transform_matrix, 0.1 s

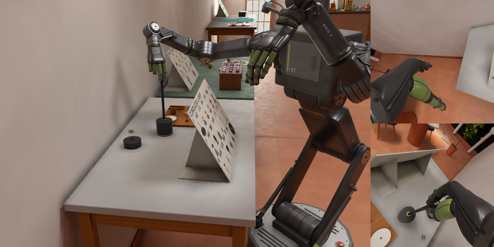R 490 -452 274, 0 1 -100, 39 92 0, 5, tips 15 35 124, 24 55 125, 6 54 125, -10 41 66, -22 39 59. L 549 215 436, 0 0 -100, -100 0 0, 96, tips 15 12 123, 21 -106 124, 4 -106 125, -13 -107 122, -28 -104 102. Base. Camera 1267 873 708, -52 -76 -40, -82 57 -3
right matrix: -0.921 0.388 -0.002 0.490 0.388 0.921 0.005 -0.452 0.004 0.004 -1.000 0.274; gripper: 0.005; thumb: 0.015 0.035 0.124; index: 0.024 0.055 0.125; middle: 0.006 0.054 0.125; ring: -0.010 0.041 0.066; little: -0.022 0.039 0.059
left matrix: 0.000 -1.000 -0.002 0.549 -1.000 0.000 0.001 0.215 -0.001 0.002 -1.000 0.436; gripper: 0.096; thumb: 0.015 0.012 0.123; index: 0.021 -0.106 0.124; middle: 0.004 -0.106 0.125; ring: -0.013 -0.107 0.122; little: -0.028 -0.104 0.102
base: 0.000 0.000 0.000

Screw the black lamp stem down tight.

right matrix: -0.905 0.425 -0.003 0.490 0.425 0.905 0.006 -0.453 0.005 0.005 -1.000 0.274; gripper: 0.000; thumb: 0.016 0.047 0.121; index: 0.023 0.050 0.124; middle: 0.006 0.049 0.123; ring: -0.010 0.041 0.063; little: -0.021 0.039 0.056
left matrix: 0.000 -1.000 -0.002 0.549 -1.000 0.000 0.001 0.214 -0.001 0.002 -1.000 0.436
